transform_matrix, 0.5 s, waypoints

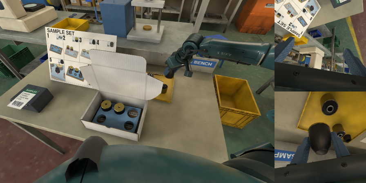R 545 -342 121, 39 5 -92, -12 99 0, 47. L 562 263 456, 60 18 -78, -27 96 1, 110. Base. Head -17 49. Camera 104 -23 548, 63 -20 -75, -30 -96 0
right matrix: -0.914 -0.121 0.388 0.545 -0.110 0.993 0.051 -0.342 -0.392 0.004 -0.920 0.121; gripper: 0.047
left matrix: -0.748 -0.274 0.604 0.562 -0.210 0.962 0.177 0.263 -0.629 0.005 -0.777 0.456; gripper: 0.110
base: 0.000 0.000 0.000
head: -0.301 0.849

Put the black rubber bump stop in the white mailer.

right matrix: -0.913 0.131 0.387 0.400 0.122 0.991 -0.048 -0.300 -0.390 0.004 -0.921 0.180; gripper: 0.036
left matrix: -0.748 -0.275 0.604 0.562 -0.210 0.962 0.177 0.263 -0.630 0.005 -0.777 0.456
